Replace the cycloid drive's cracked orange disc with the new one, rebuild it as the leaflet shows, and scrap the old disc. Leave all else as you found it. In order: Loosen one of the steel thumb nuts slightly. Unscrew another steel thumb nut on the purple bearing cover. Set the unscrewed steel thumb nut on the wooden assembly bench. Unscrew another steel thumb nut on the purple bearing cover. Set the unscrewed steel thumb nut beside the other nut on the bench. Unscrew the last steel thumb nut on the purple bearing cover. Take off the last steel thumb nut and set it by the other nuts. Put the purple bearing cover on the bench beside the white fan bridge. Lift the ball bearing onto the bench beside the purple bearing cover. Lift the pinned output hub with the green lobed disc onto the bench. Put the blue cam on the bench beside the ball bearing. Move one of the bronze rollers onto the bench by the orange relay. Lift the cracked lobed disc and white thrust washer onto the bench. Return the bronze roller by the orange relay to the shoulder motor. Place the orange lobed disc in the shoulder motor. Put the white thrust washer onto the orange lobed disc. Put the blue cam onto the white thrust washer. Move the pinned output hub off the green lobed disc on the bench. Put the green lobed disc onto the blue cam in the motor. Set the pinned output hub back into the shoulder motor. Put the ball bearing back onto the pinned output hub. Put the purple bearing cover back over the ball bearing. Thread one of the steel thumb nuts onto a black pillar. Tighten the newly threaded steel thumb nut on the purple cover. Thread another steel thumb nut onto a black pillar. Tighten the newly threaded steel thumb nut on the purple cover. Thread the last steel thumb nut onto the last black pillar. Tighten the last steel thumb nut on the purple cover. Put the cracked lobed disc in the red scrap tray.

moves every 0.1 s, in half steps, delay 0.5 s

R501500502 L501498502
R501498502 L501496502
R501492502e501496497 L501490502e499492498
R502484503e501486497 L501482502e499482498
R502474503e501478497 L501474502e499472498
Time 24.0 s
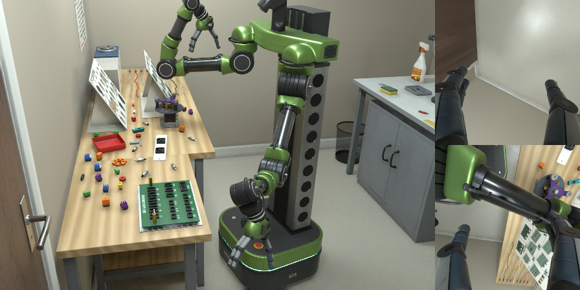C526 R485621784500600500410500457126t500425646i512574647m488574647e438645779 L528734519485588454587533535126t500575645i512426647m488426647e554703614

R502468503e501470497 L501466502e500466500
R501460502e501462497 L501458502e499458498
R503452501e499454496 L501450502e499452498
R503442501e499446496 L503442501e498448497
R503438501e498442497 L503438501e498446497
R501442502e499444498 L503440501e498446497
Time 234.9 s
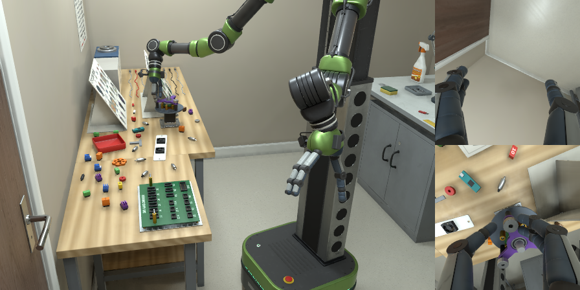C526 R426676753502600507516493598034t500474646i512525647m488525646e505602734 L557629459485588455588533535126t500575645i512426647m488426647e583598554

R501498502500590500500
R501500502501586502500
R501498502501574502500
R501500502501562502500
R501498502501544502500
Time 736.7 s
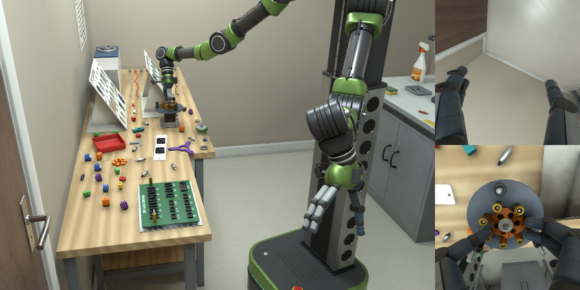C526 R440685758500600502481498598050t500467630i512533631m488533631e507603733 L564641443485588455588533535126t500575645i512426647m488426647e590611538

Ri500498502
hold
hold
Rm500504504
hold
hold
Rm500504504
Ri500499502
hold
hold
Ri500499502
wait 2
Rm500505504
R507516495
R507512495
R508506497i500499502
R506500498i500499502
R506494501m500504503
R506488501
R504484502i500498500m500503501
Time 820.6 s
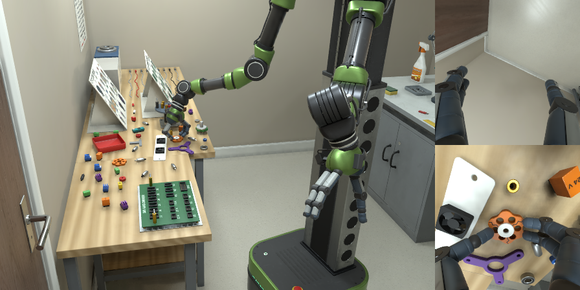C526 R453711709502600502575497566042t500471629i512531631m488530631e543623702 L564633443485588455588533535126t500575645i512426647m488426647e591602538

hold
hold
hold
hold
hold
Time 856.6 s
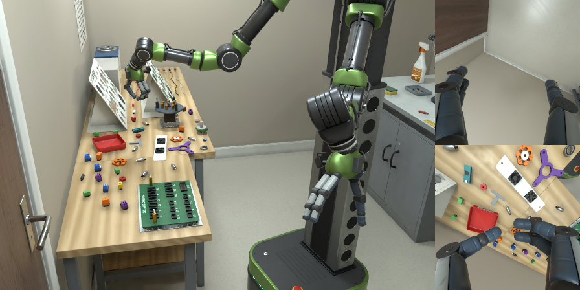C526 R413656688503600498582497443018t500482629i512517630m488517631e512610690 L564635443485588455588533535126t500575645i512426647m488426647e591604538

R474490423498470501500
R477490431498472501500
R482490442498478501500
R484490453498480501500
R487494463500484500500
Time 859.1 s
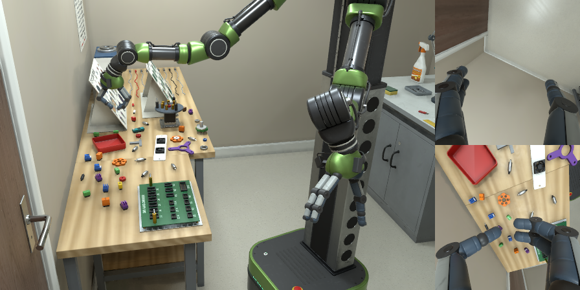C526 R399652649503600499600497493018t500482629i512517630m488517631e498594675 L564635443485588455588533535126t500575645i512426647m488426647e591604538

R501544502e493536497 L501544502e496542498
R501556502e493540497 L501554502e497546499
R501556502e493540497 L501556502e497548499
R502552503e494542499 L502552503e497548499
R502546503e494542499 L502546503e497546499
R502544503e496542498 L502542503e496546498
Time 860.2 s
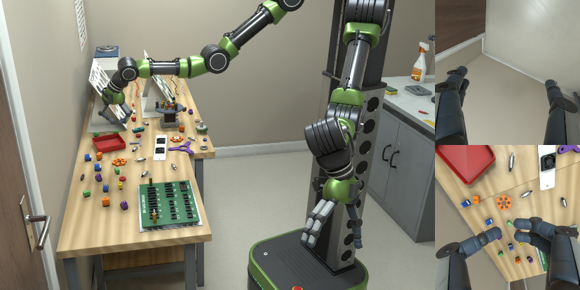C526 R399669649503600499600497493018t500482629i512517630m488517631e498607674 L564651443485588455588533535126t500575645i512426647m488426647e591618539

R504546502e495542496 L502546503e499546498
R504544502e496540498 L502544503e499546498
R501546502e493540497 L501544502e498544497
R501548502e493540497 L501546502e498546497
R501546502e494542499 L501544502e498546497
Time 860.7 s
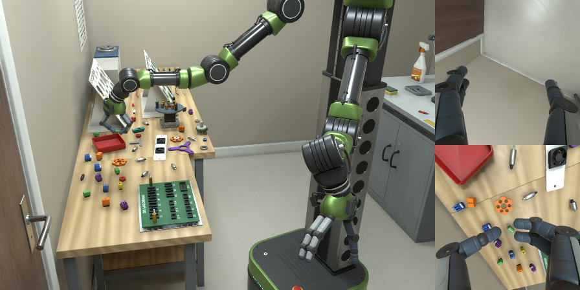C526 R399680649503600499600497493018t500482629i512517630m488517631e498618674 L564662443485588455588533535126t500575645i512426647m488426647e591629539

R502546503e496544498 L502546503e499548498
R502546503e496544498 L502546503e499548498
R502546503e496544498 L502546503e498548497
R502540503e496544498 L501538502e497546495
R501528502e496538498 L501526502e497538495
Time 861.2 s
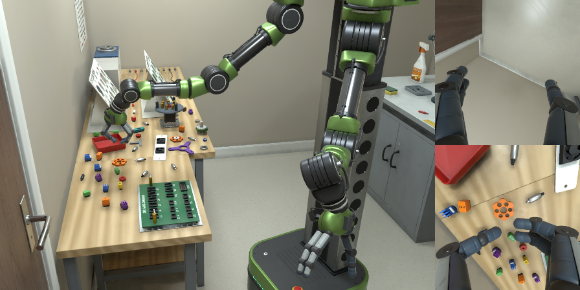C526 R399691649503600499600497493018t500482629i512517630m488517631e498629674 L564673443485588455588533535126t500575645i512426647m488426647e591640539

R501514502e496520498 L501514502
hold
R504500502
hold
hold
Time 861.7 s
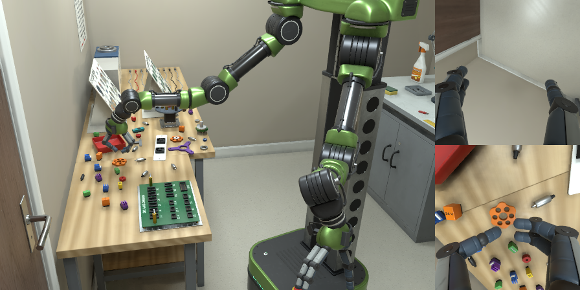C526 R399701650503600499600497493018t500482629i512517630m488517631e498640674 L564683443485588455588533535126t500575645i512426647m488426647e591651539

R501500502
Rt500498500i500501500m500502500 L499498503
Rt500490500i500510500m500510500
Rt500484502i500516502m500516502
hold
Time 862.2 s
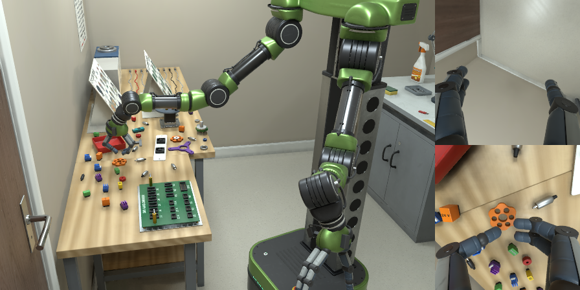C526 R399702649503600499600497493018t500482629i512517630m488517631e498643674 L564685443485588455588533535126t500575645i512426647m488426647e591654538

hold
hold
hold
hold
hold
hold
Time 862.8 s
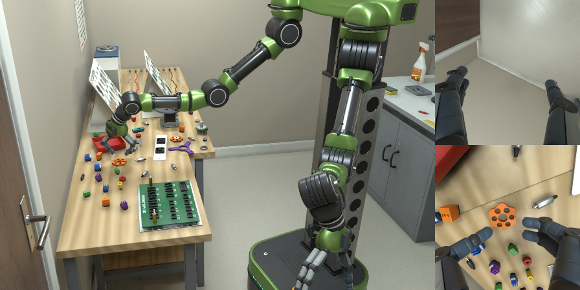C526 R399702649503600499600497493047t500467631i512532632m488531632e498643674 L564684443485588455588533535126t500575645i512426647m488426647e591654538

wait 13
R502500503
R499504503
R499508503
R498510504500502500500
R501512504
R501514504
R501516504
R499516506500502500500
R499516506
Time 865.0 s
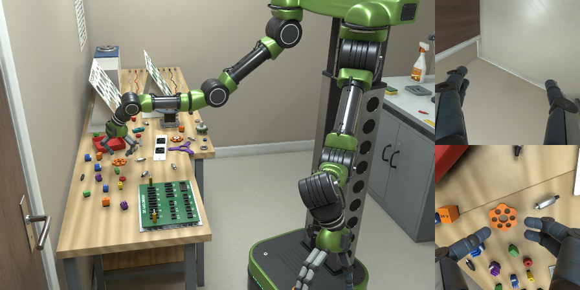C526 R399703649503600499600497493050t500466631i512533632m488533633e498643674 L564685443485588455588533535126t500575645i512426647m488426647e591654538

R496514505
R499510506
R501506504
hold
hold
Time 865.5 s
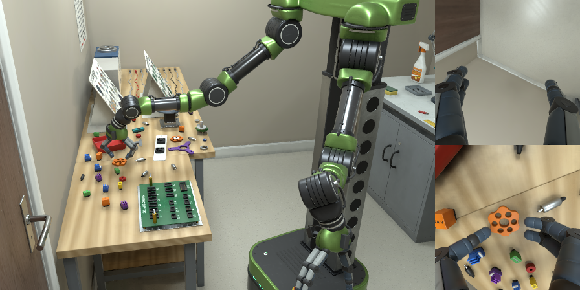C526 R398707650503600499600497491050t500466631i512533632m488533633e497642674 L564685443485588455588533535126t500575645i512426647m488426647e591654538

hold
hold
hold
hold
hold
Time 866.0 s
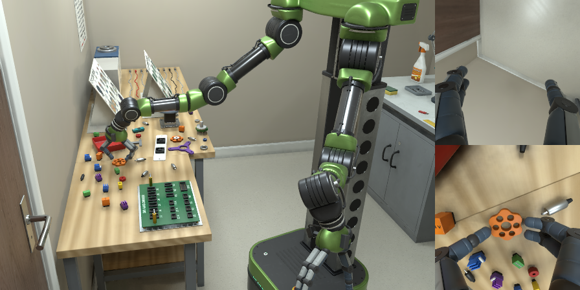C526 R398709651503600499600497491050t500466631i512533632m488533633e496641674 L564685443485588455588533535126t500575645i512426647m488426647e591654538

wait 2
R503500501
R502502499
R502504499
R502506499
R502506499
R500506500
R501506502
R502506503
R502506503
R502504503
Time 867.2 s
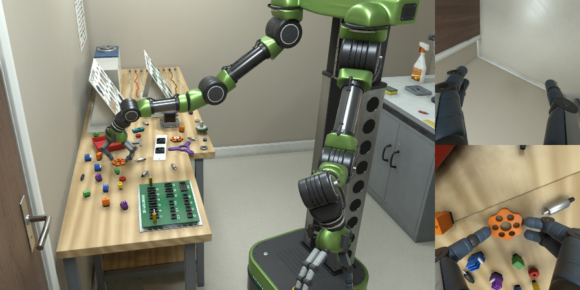C526 R398710650504600499600496491050t500466631i512533632m488533633e495640674 L564685443485588455588533535126t500575645i512426647m488426647e591654538

R502504503
hold
hold
hold
hold
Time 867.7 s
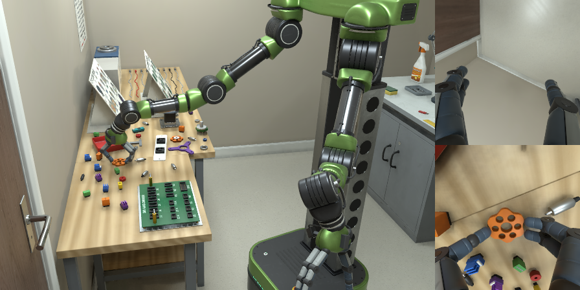C526 R397712650503600499600497491050t500466631i512533632m488533633e495639674 L564685443485588455588533535126t500575645i512426647m488426647e591654538

hold
Rt500499500
Ri500500501
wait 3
Rt500501500i500499500
hold
hold
Rt500503500m500499500
Rt500505498i500497499m500497499
Rt500507498i500495499m500495499
Rt500507498i500494499m500494499
Rt500505499i500495499m500495499
Rt500503499i500497499m500497499
hold
hold
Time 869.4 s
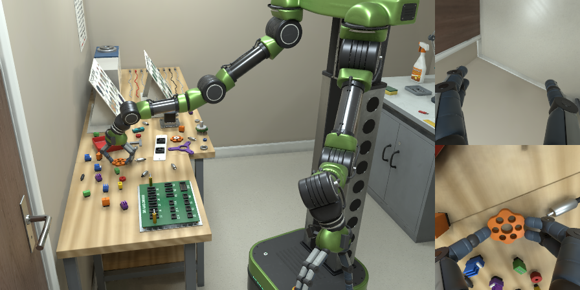C526 R397712650503600499600496491050t500466631i512534633m488533632e494639674 L564685443485588455588533535126t500575645i512426647m488426647e591654538

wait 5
R504498502 L501496502
R504492502e496488498 L501490502e499490498
R504484502e496478498 L501482502e499482498
R502482503e494476499 L501480502e499482498
R502488503t500503498i500497498m500497498
Rt500504498i500496498m500496498
Rt500502500m500497500
Rt500504501i500495500m500496501
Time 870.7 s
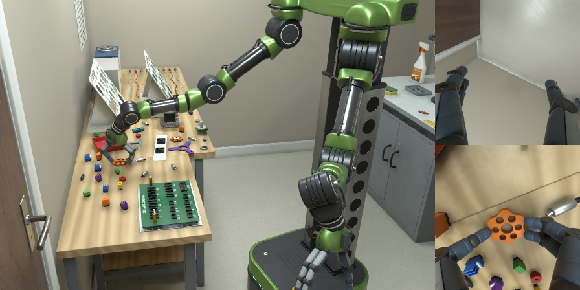C526 R398712650504600499600496491048t500467630i512532632m488532632e495639674 L564684443485588455588533535126t500575645i512426647m488426647e591654538

Ri500495500m500496500
Rt500504500i500495500m500495500
Rt500505500i500495500m500495500 L502498503
Rt500505500i500495500m500495500
Rt500505500i500495500m500495500
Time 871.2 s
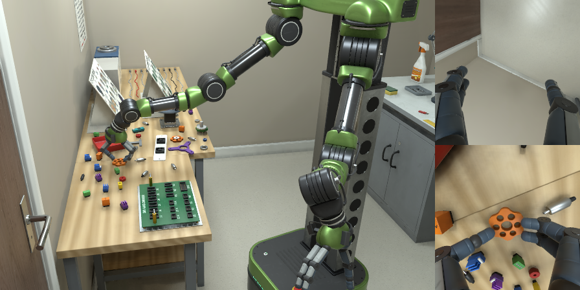C526 R398710650503600499600496491038t500473628i512527630m488527630e495637674 L564682443485588455588533535126t500575645i512426647m488426647e591651538

Rt500505500i500495500m500495500
Rt500505500i500495500m500495500
Rt500505500i500495500m500495500
Rt500505500i500495500m500495500
Rt500505500i500495500m500495500
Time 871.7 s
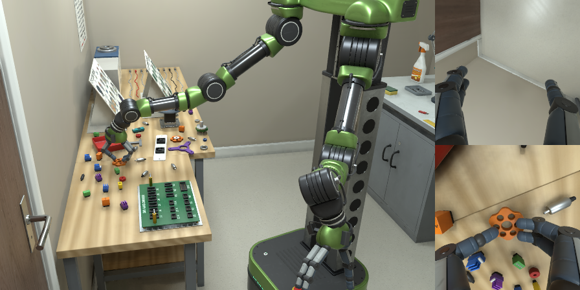C526 R398710650503600499600497491025t500479629i512520630m488521631e495637674 L564682443485588455588533535126t500575645i512426647m488426647e591652538

Rt500505500i500495500m500495500
Rt500505500i500495500m500495500
Rt500494500i500506500m500505500
Rt500484500i500516500m500515500
Rt500476501i500524501m500523501
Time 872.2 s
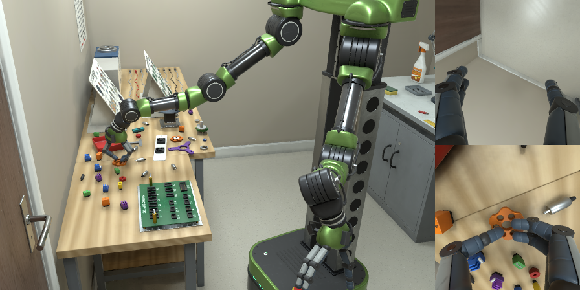C526 R398710650503600499600497491010t500486629i512513630m488514631e495637674 L564682443485588455588533535126t500575645i512426647m488426647e591652538

Rt500481502i500519502m500519502
hold
hold
hold
hold
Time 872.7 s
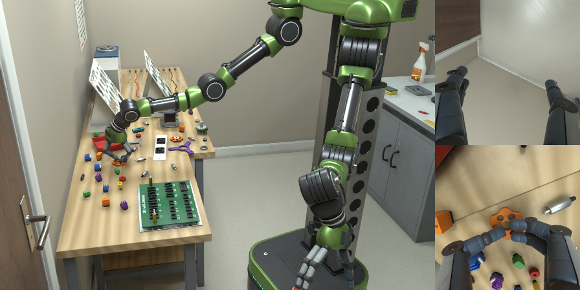C526 R397710650503600499600497491013t500484629i512515630m488514631e495637674 L564682443485588455588533535126t500575645i512426647m488426647e591652538

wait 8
R502504503 L501502502
R502508503e494502499 L501508502e497508499
R502510503e496506498 L499510503e497510499
R504504502
hold
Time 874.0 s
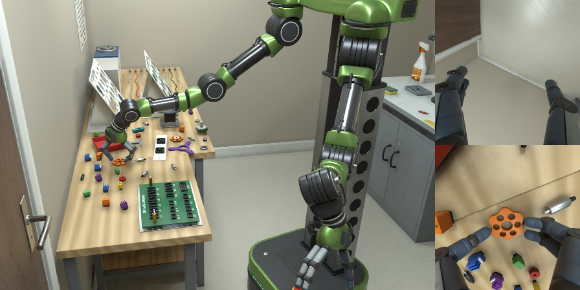C526 R398710650503600499600497491051t500466631i512533632m488533633e495637674 L564682443485588455588533535126t500575645i512426647m488426647e591652538

L502496503
hold
hold
hold
Rt500505498i500495498m500495498 L501498502
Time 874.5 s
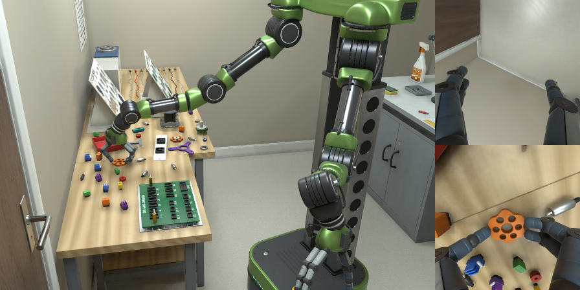C526 R397712650503600499600497491051t500466631i512533632m488533633e495638674 L564684443485588455588533535126t500575645i512426647m488426647e591653538

hold
hold
Rt500500499m500500499
Rt500502499i500496499m500499499
Rt500504498i500495499m500498499
Rm500497499
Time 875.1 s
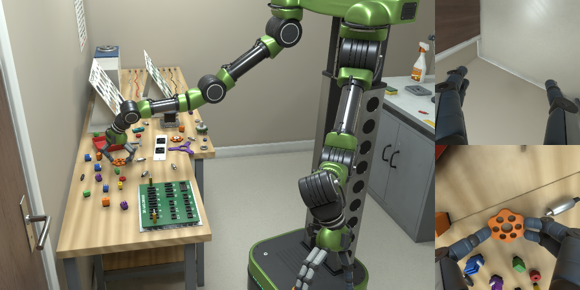C526 R398712650503600499600497491046t500468630i512531631m488531632e495638674 L564684443485588455588533535126t500575645i512426647m488426647e591653538

Rt500506498i500494498m500496499
hold
Ri500493498m500495499
hold
hold
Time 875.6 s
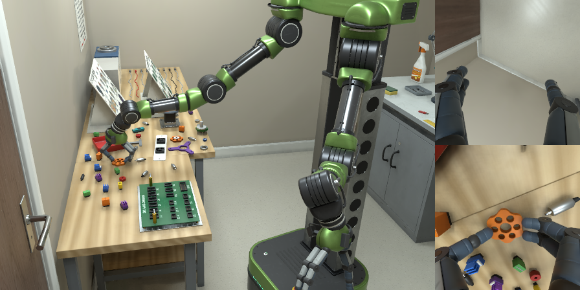C526 R398711650503600499600497491043t500470629i512529631m488530630e495638674 L564684443485588455588533535126t500575645i512426647m488426647e591653538

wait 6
R502494503 L501492502
R502492503e493482497 L501490502e499490498
R501492502
hold
hold
hold
hold
R502494503 L501492502
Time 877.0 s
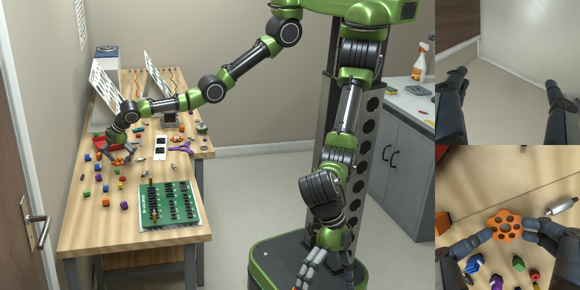C526 R398711650504600499600496491043t500469629i512529631m488529631e495638674 L564683443485588455588533535126t500575645i512426647m488426647e591653538

R502486503e496482498 L502486503e497486499
R504480502e496476498 L502480503e497480499
R504482502e494476499 L502484503
hold
hold
hold
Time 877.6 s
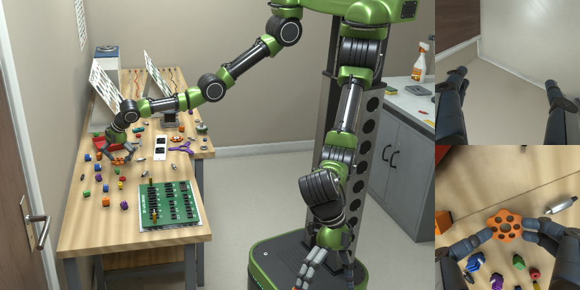C526 R397710650503600499600496491043t500469629i512529631m488529631e495637674 L564682443485588455588533535126t500575645i512426647m488426647e591652538

hold
R502498503 L499496503
hold
R502494503 L501492502
R502484503e494478499 L501484502e499484498
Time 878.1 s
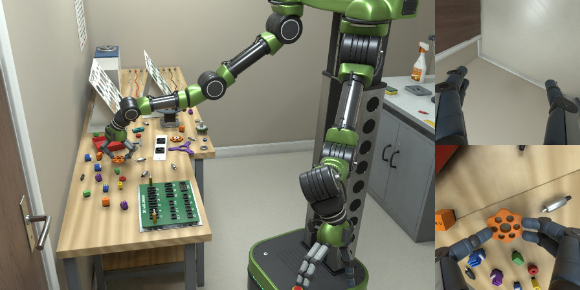C526 R398708650503600499600496491043t500469629i512529631m488529631e495635674 L564680443485588455588533535126t500575645i512426647m488426647e591650538

R502470503e494464499 L501470502e499470498
R504456502e493448497 L502458503e497456499
R504446502e496444498 L502446503e497448499
R504436502e497444499 L502436503e498444497
R504436502e497444499 L501436502e497444495
R502442503e496442498 L501442502e498446497
